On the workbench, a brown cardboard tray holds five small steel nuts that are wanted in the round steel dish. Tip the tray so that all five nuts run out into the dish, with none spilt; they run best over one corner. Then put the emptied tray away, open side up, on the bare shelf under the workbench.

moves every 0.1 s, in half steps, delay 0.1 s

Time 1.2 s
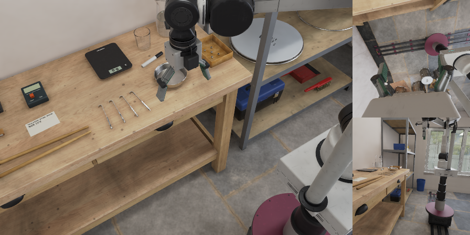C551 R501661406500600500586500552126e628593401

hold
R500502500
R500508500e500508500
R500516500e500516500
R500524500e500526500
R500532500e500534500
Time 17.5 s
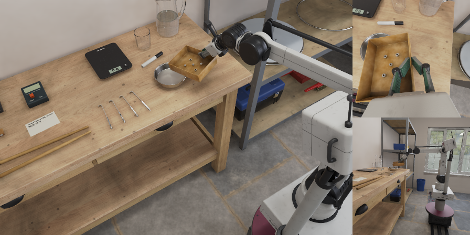C551 R521735530456575550561484577003e635680404

R488486519503484482500
R488486519503484482500
R488484519503484482500
R488484519503484482500
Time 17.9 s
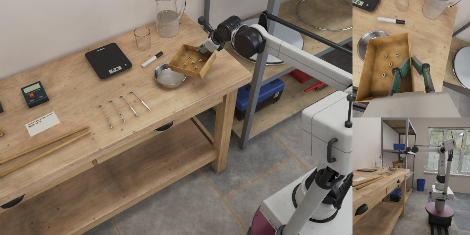C551 R519733533460579547552477582003e631680409

R487486517506484483500
R486486515506484483500
R484486512506484483500
R484486512506486483500
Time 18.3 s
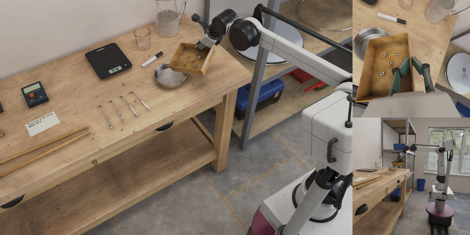C551 R516730536464581546540469586003e627681413

R483488510506486483500
R481488511506486483500
R481488511507486484500
R483488510507486484500
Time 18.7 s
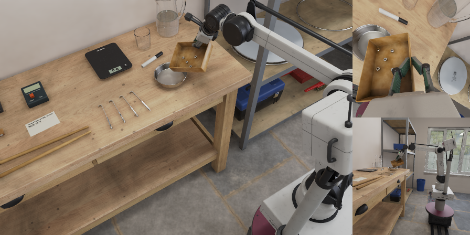C551 R513728538469583546529462588003e622682417

R482488509509486483500
R481488507509486483500
R478488506509488483500
R479488503509488483500
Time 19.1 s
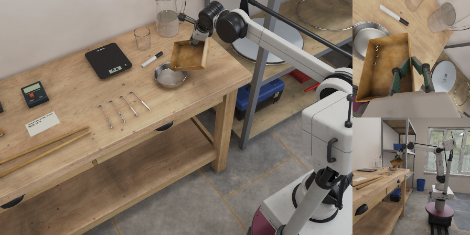C551 R510726540474584547517456588003e618684420

R479488503509488483500
R479490503510488485500
R479490501510488485500
R479492501510488485500
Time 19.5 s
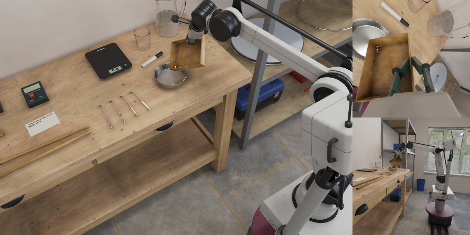C551 R506724540479584550506450586003e614685423

R481490500510490485500
R478490499510490485500
R477490497510490485500
R477490497512488486500
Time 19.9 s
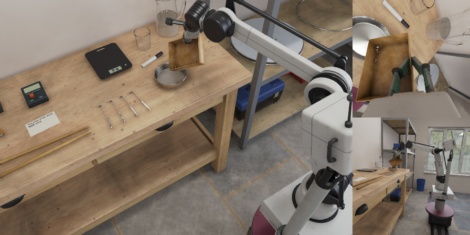C551 R502722540484582554494444583003e610686425

R478490495512488486500
R477490493512488486500
R477492493512490486500
R480492493512490486500
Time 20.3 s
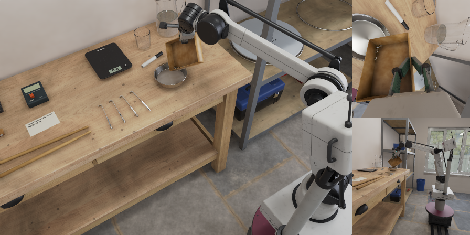C551 R498721539487579559483439578003e607687425

R479492492512490486500
R480492493511490487500
R479494492511490487500
R479494489513490487500
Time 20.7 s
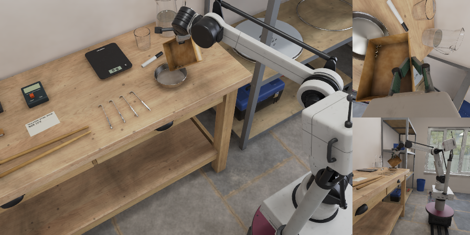C551 R495719538490576564474436572003e605688424

R482496490512490488500
R485496490510492489500
R489498493508494493500
R491498493506496494500
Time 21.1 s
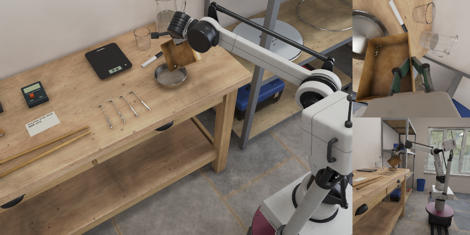C551 R492719536491573568466433566003e604688424

hold
R497500499
hold
hold
R499500498502500499500
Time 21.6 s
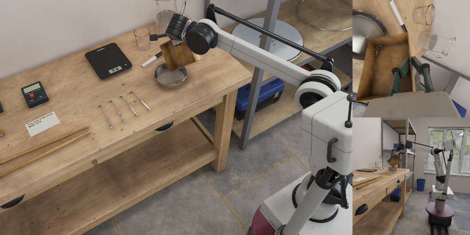C551 R491719536492571570464433565003e603688423

R496500498503498498500
R494498494504498495500
R493498492506496494500
R490498492508496493500
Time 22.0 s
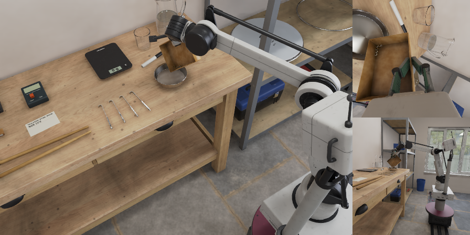C551 R490718535492570571462432563003e603688423

R488498491509494492500
R487498489511494491500
R487498489511494491500
R488500488511494491500
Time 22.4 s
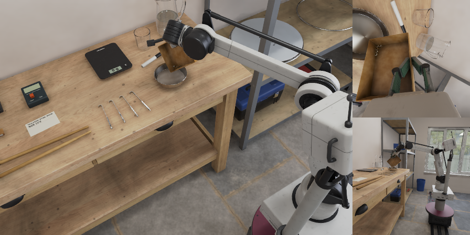C551 R488718534493566575457431558003e603688422

R487500487510494489500
R487500487510496489500
R486500488511496491500
R487500487511496491500
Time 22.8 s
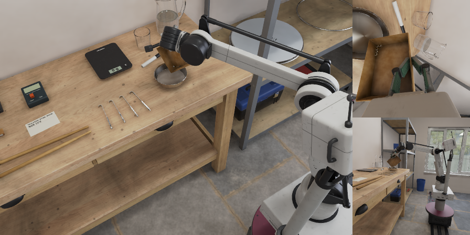C551 R486718531494562578451430552003e602688421

R487498487511496491500
R489498486511496491500
R490500487511496491500
R489502486511496491500
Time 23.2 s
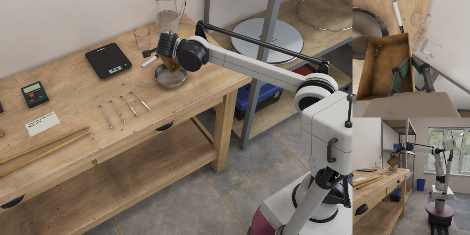C551 R484718529496556583445429545003e601688419

R489502486511498491500
R489502486511498491500
R489502486512498493500
R488502484512498493500
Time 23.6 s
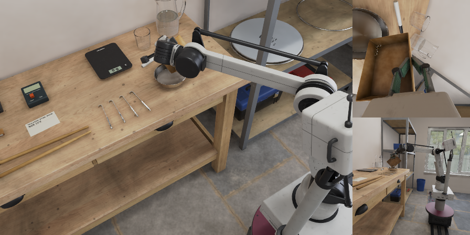C551 R482718527497551586441430540003e600688419

R488502484511498491500
R488502484511496491500
R488502484511496491500
R488502484511498491500
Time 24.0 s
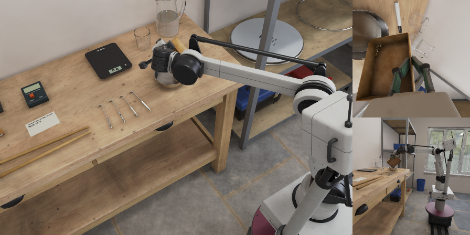C551 R480719524498545589437430534003e599688418

R487502482511498491500
R488504484512498493500
R488502484512498493500
R488504484512498493500
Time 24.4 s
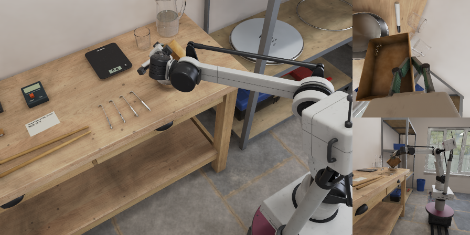C551 R478719521498539592433431528003e598689417

R488504484513498490500
R491504485513498490500
R491504485511498491500
R491506485512498493500
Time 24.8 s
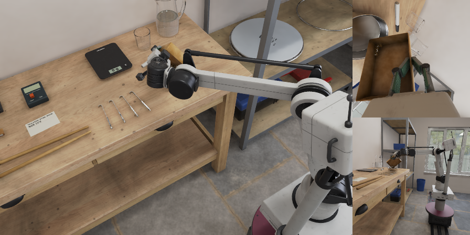C551 R475720518499531595429433521003e596689416

R488506484512498493500
R489508486512498493500
R491506485512500493500
R491506485511500491500
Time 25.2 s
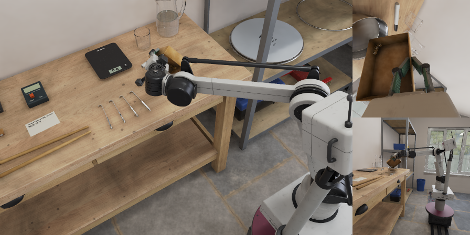C551 R474721515499525597426435516003e595690415

R491506485511500491500
R491506485512500493500
R491508485512500493500
R491508485512500493500
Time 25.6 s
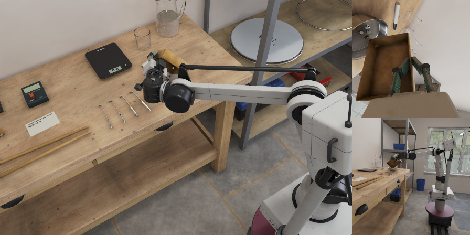C551 R472722513500518598423437511003e593690414

R491510485511500491500
R491510485511500491500
R491510485514500492500
R491508485514500492500
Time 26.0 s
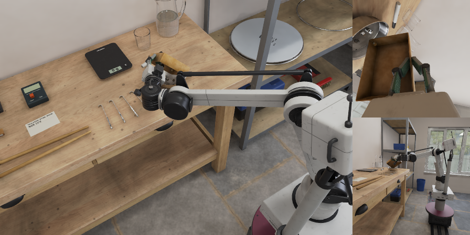C551 R471724510501511599420441507003e591691414

R492508486512500493500
R492510486512500493500
R493510488512500493500
R491510489510500494500
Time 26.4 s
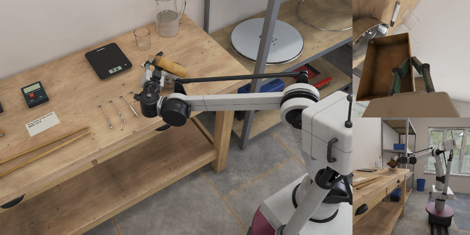C551 R469725507501503600417444502003e589692414

R492508491508500493500
R493506492506500494500
R496504493505500497500
R498502497503500498500
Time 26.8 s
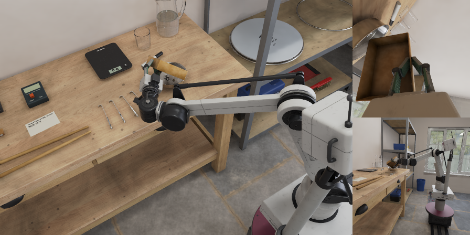C551 R468727506501498600415447500003e586694414

hold
hold
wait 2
R502488499498498501500
R503476498495498503500
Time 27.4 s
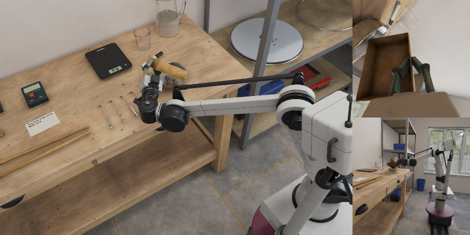C551 R468727505501497600415447499003e586694414

R505460497490496506500
R505450497486496508500
R507440496481494511500
R508434493479494515500
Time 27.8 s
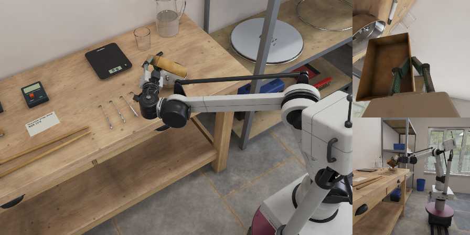C551 R468721505499502600417445501003e590692413

R507434489475492517500
R507440484474492518500
R508452479472492519500
R509462476470492520500
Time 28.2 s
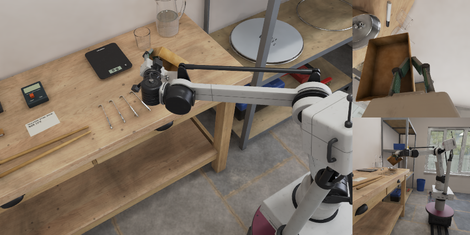C551 R469710503494517598422437506003e597688411

R510472473468492521500
R509478472468494521500
R506484468469494523500
R504488465469496523500
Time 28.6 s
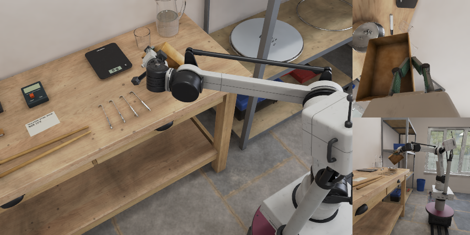C551 R471705499487534593430430515003e604686409

R505492462468496524500
R504494460467496522500
R506500459467496522500
R505502457468498521500
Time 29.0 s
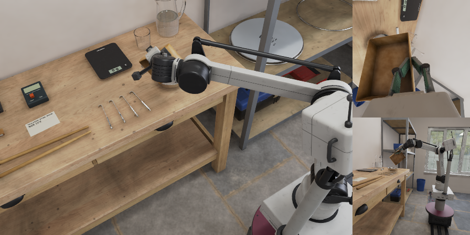C551 R472703492479548585440425528003e609684408

R505510455469498523500
R504512453469498523500
R505514450468500521500
R504514449468500521500
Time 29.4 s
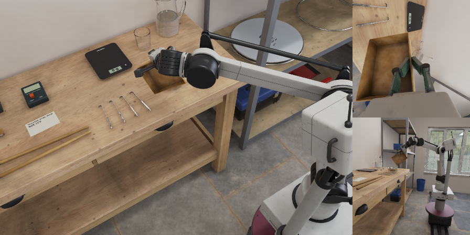C551 R473704485470560574451424542003e615683407

R506516448468500521500
R504516449468500521500
R505518450468502521500
R502518450468502521500
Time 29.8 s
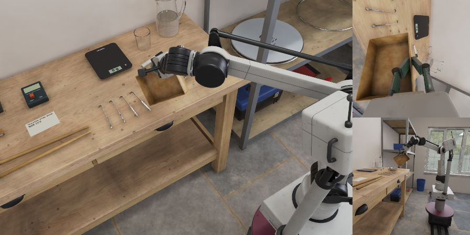C551 R474707476462568562461427556003e621681405

R506522448468502521500
R506526448468502521500
R506532448467504520500
R504532449467504520500
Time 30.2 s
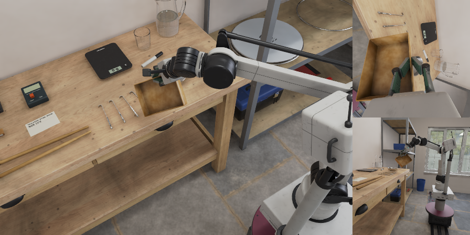C551 R474711466453573550471434570003e627681403

R505532450469504519500
R507532449469504519500
R507536449469504519500
R507538449469506519500
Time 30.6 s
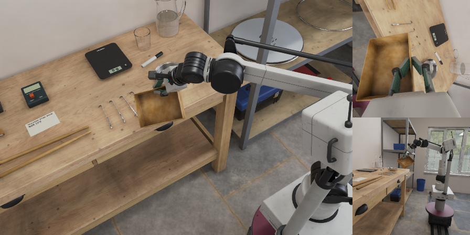C551 R475717457446575537480446582003e633680402

R506538452469506519500
R507538454469506519500
R505538455469506519500
R505538455468506517500
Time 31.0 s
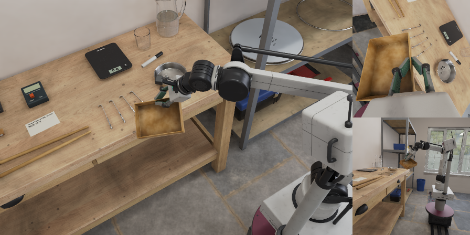C551 R476723449438574525489460591003e639680400

R504534456468506517500
R505532457466508518500
R508532458466508518500
R509536460468508517500
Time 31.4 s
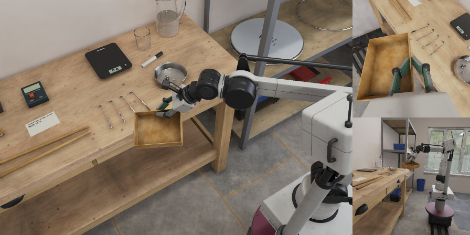C551 R477730441431571514497477597003e644680399

R511548461470506516500
R511564461473504514500
R507586465479500508500
R505602469486496504500
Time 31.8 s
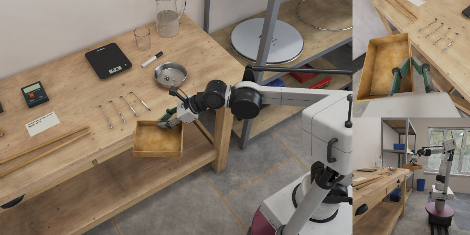C551 R479738434425565505503496600003e649680398

R501612474494492501500
R498614478499488498500
R499616482503488498500
R499618487502488496500
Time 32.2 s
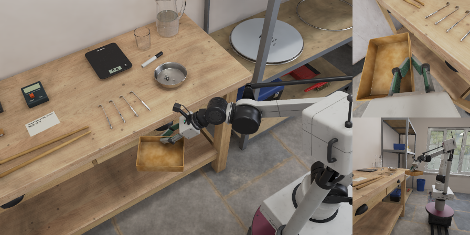C551 R479757429423564498499501600003e645680399

R500620488502490499500
R495620491501492497500
R490620495
R480622498501496497500
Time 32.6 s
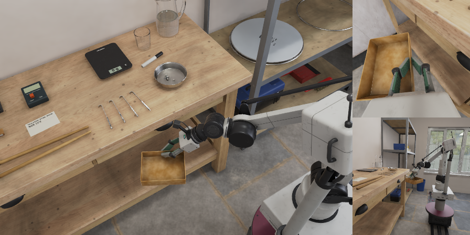C551 R479778427423564495493500600003e633680402

R469622500
R464620503499496498500
R461618505
R459616509
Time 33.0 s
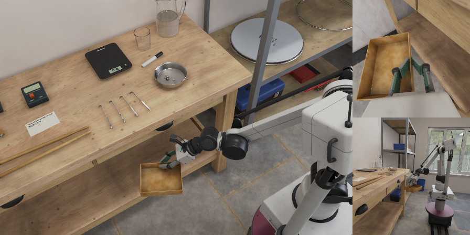C551 R474800426423564493490499600003e613683407

R457614510
R457614510
R457612510
R453612512
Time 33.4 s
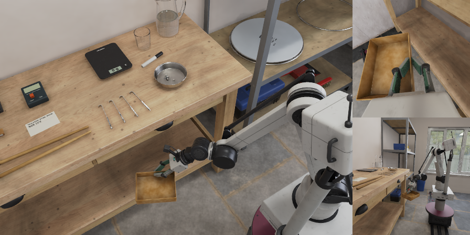C551 R466823428424564492490500599003e585695414

R450610514
R447610516
R449610519
R451608520502502499500
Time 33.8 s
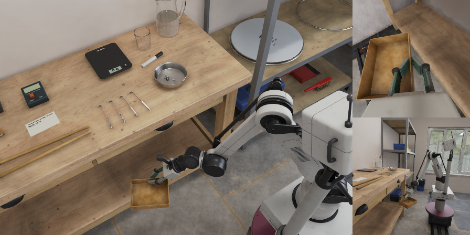C551 R458840430424564492490500599003e570705418

R457598521502504499500
R463582520
R470562516499504498500
R478544511499504498500
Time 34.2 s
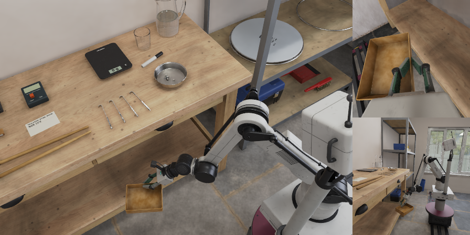C551 R450857434424564494491499600003e555720422

R487524505
hold
hold
hold
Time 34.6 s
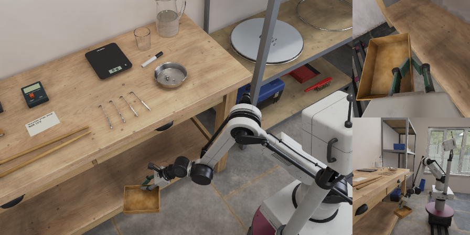C551 R447863435424565495493499600003e551725423

R500500500
R500508500e500508500
R500518500498500501500e500520500
R500524500e500526500
R500516500
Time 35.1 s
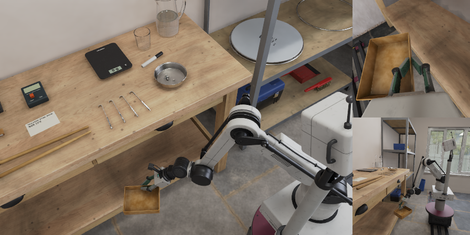C551 R447865435424565495493500600003e551727423

hold
hold
hold
R499506505500502500500
R497510511500506500500
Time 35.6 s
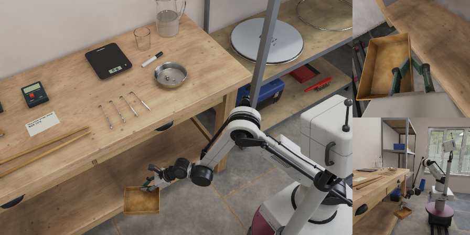C551 R447867435424565494493500600003e551729423

R493516520500510500500
R491520528500512500500
R488526535498516501500
R488532542497518499500
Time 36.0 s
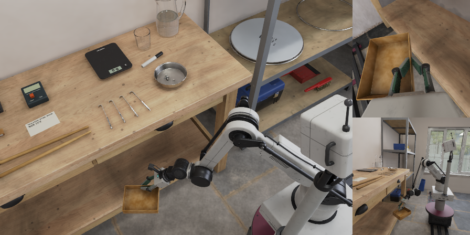C551 R446869438424564498498500600003e550731424

R488540549497522499500
R488546558499524498500
R491548563500526500500
R495548566498528501500
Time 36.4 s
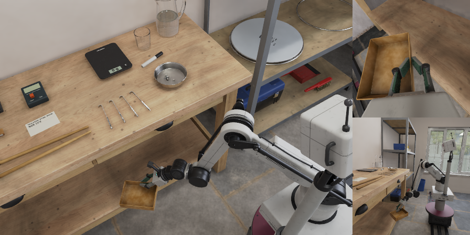C551 R444876446424565506510502600003e546737426

R500548566498528501500
R501548564497528499500
R505548567499528498500
R508546568499528498500
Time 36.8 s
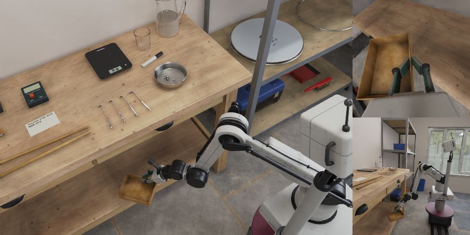C551 R443885459426565520528503596003e542748431

R511544568499528498500
R512540567501528497500
R516538565502528499500
R519538566502528499500
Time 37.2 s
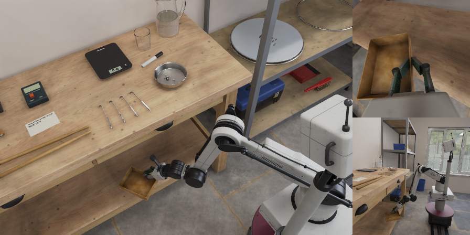C551 R445892470430565530542503591003e540753433

R523536565500528500500
R524536567500528500500
R526536566501528502500
R529536567501528502500
